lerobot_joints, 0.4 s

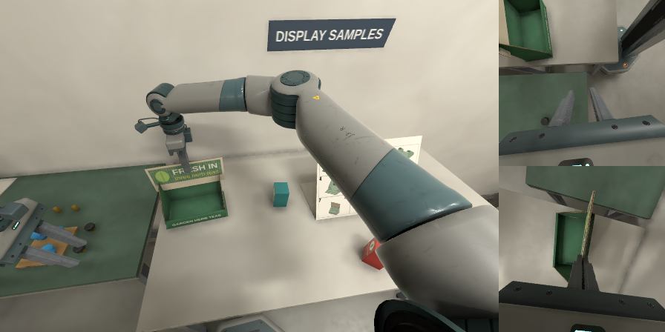R joints 95 -2 -100 68 98 -82 -23, 647 113 197, 0 0 -100, 100 4 0, 2. L joints 76 86 -82 129 96 -75 -46, 405 392 181, 1 -26 -97, -100 -4 0, 40. Torso joints 805. Base. Head -11 45. Camera 135 -13 683, 69 -14 -70, -20 -98 0
{"right_j1.pos": 94.7, "right_j2.pos": -2.3, "right_j3.pos": -100.2, "right_j4.pos": 68.0, "right_j5.pos": 98.5, "right_j6.pos": -82.0, "right_j7.pos": -23.1, "right_grip.pos": 2, "left_j1.pos": 76.1, "left_j2.pos": 85.8, "left_j3.pos": -82.0, "left_j4.pos": 129.4, "left_j5.pos": 96.0, "left_j6.pos": -75.2, "left_j7.pos": -45.9, "left_grip.pos": 31, "t1.pos": 804.7, "forward.pos": 0.0, "left.pos": 0.0, "turn_left.pos": 0.0, "pan.pos": -11.4, "tilt.pos": 44.7}

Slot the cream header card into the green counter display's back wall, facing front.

{"right_j1.pos": 94.6, "right_j2.pos": -2.2, "right_j3.pos": -100.3, "right_j4.pos": 68.2, "right_j5.pos": 98.3, "right_j6.pos": -82.0, "right_j7.pos": -23.0, "right_grip.pos": 22, "left_j1.pos": 76.1, "left_j2.pos": 85.8, "left_j3.pos": -82.0, "left_j4.pos": 129.3, "left_j5.pos": 96.0, "left_j6.pos": -75.3, "left_j7.pos": -45.9, "left_grip.pos": 31, "t1.pos": 804.5, "forward.pos": 0.0, "left.pos": -0.2, "turn_left.pos": 0.0, "pan.pos": -11.3, "tilt.pos": 44.7}
